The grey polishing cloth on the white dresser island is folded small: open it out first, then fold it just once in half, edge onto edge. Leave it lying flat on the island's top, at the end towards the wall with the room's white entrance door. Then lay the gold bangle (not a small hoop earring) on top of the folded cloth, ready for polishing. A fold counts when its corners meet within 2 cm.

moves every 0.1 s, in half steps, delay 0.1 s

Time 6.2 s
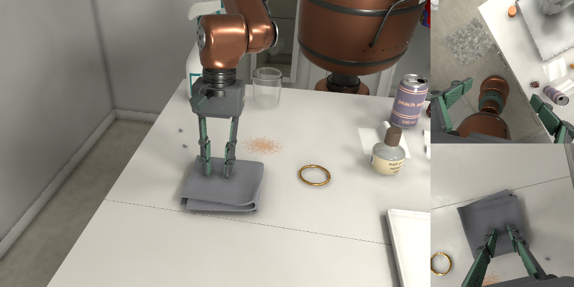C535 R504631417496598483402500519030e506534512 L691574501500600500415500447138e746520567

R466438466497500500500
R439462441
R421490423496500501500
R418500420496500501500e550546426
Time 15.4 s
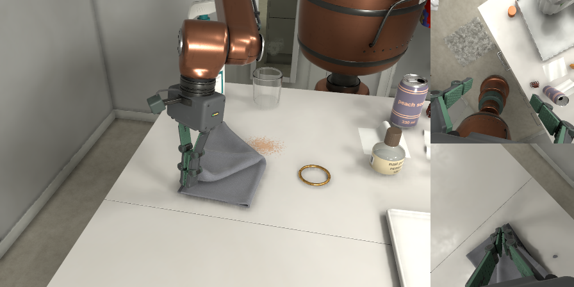C535 R489628408487598486425500566003e510539505 L691574501500600500415500447138e746520567

R545422553498502501500
R552416561498502501500
R560416564497502503500
R566420565497500503500
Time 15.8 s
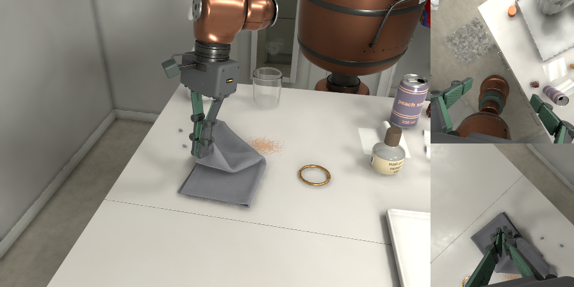C535 R498613419485598484425500567003e504529517 L691574501500600500415500447138e746520567

R571428565497500503500
R574434565497502503500
R580438566497502503500e485478553
R587446565495502504500e486486546
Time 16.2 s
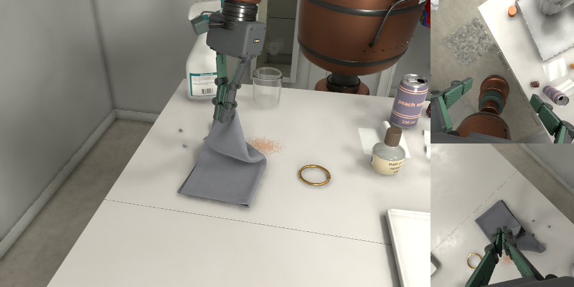C535 R509602428483597481426500567003e501523529 L691574501500600500415500447138e746520567

R591456564497502505500
R596468563497502505500
R599478560497502505500
R605492558494502505500
